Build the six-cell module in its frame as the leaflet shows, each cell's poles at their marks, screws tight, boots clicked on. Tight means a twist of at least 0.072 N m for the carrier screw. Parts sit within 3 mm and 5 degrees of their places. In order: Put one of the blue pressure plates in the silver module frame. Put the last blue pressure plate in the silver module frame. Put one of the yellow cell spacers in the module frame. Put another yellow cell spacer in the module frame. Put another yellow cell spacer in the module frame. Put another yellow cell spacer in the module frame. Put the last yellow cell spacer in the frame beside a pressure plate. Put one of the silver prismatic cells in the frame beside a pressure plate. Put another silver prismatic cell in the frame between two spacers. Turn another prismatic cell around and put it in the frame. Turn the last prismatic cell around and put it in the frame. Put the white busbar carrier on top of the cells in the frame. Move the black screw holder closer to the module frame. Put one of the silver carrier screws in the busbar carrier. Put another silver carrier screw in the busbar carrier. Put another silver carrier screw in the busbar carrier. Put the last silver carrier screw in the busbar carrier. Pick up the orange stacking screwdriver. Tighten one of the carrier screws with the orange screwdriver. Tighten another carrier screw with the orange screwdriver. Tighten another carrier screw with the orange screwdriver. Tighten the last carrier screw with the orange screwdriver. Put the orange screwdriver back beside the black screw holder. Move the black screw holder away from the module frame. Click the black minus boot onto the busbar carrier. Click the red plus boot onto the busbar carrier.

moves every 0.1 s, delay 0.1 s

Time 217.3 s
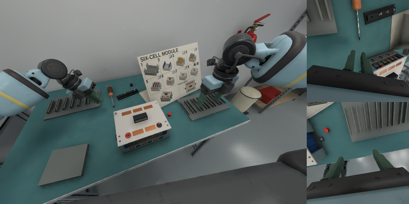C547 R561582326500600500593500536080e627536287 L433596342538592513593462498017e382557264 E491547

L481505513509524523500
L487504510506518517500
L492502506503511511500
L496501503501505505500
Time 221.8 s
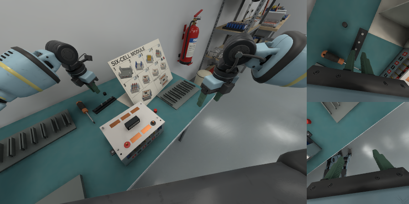C547 R561582326500600500593500536080e627535287 L428589354509598518591500458017e390548273 E491547

L510521516
L511521515
L511521515
L510521515
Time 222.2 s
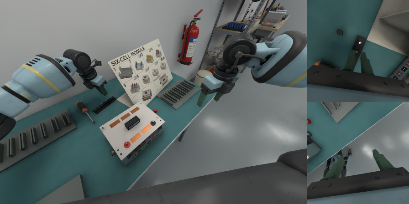C547 R561582326500600500593500536080e627535287 L432599361509598517590499457017e398552279 E491547

L508517512
L506511508501501501500
L503505505
L501501501500500500500
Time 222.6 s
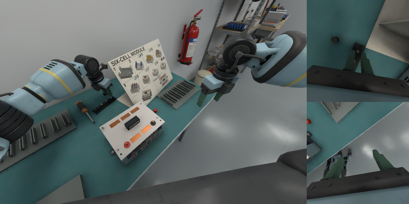C547 R561582326500600500593500536080e627535286 L436605365508598518590500456017e405555282 E491547

hold
hold
L500506500
L500512500
L500514499
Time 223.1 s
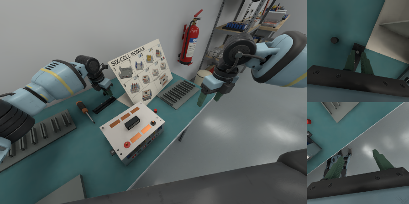C547 R561582326500600500593500536080e627536287 L436607365509598518590500456017e406556282 E491547

L500513499
L500508499
hold
hold
